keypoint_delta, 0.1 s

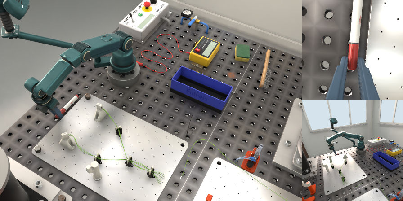R -341 1002 745, 12 97 21, 87 0 -49, 17. Camera 1020, 3 77 64, 100 -4 0

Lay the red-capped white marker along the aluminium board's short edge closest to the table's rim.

R494500491499503488490503493
